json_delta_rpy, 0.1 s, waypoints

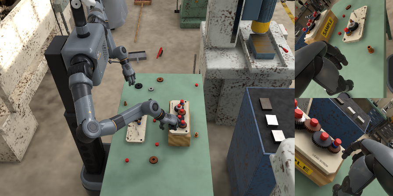R 510 -221 163, 0 0 -100, 99 12 0, 43, tips 17 6 120, 27 87 121, 6 44 75, -13 40 67. L 205 225 112, 0 0 -100, -63 77 0, 37, tips 17 -20 123, 26 -73 125, 6 -74 124, -13 -41 66. Base. Camera 528 -1193 1358, -10 71 -70, 99 9 -5

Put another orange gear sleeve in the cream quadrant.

{"right": {"position": {"x": 0.8, "y": 0.0, "z": -0.1}, "rotation": {"roll": 0.2, "pitch": 0.6, "yaw": 0.0}, "thumb": {"thumb_x": -0.4, "thumb_y": 0.4, "thumb_z": 0.2}, "index": {"index_x": -0.3, "index_y": -0.4, "index_z": -0.1}, "middle": {"middle_x": 0.0, "middle_y": 0.2, "middle_z": -0.9}, "ring": {"ring_x": -0.3, "ring_y": -0.3, "ring_z": -1.3}}, "left": {"position": {"x": -13.6, "y": -95.4, "z": -9.5}, "rotation": {"roll": -0.3, "pitch": -0.1, "yaw": 16.1}, "thumb": {"thumb_x": -0.1, "thumb_y": -0.1, "thumb_z": 0.0}, "index": {"index_x": -0.1, "index_y": 0.0, "index_z": 0.0}, "middle": {"middle_x": 0.0, "middle_y": -0.8, "middle_z": -0.2}, "ring": {"ring_x": -0.2, "ring_y": -0.1, "ring_z": -0.5}}}
